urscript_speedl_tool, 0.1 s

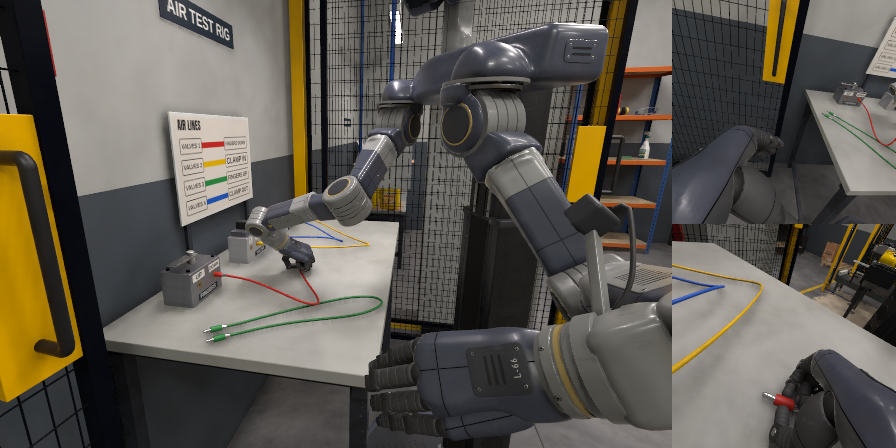R -119 435 1074, -7 93 37, 98 0 19, 2, tips 18 34 106, 19 58 107, 6 43 74, -10 40 66, -21 39 59. L 101 240 313, -2 69 72, 100 0 2, 96, tips 15 12 123, 21 -106 124, 4 -106 125, -13 -107 122, -28 -104 102. Base. Camera 430, 0 26 97, 100 0 0

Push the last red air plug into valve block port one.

speedl(in_tool([0.017, -0.001, -0.025, 0.01, 0.01, -0.04]), a=5) # right
rq_move(255) # right
set_thumb([0.007, 0.050, -0.040]) # right
set_index([0.011, -0.045, -0.037]) # right
set_middle([0.000, 0.000, 0.000]) # right
set_ring([0.000, 0.000, 0.000]) # right
set_little([0.000, 0.000, 0.000]) # right
speedl(in_tool([0.000, -0.004, 0.001, 0.00, 0.00, 0.00]), a=5) # left
rq_move(0) # left
set_thumb([0.000, 0.000, 0.000]) # left
set_index([0.000, 0.000, 0.000]) # left
set_middle([0.000, 0.000, 0.000]) # left
set_ring([0.000, 0.000, 0.000]) # left
set_little([0.000, 0.000, 0.000]) # left
set_base([0.000, 0.000, 0.00])
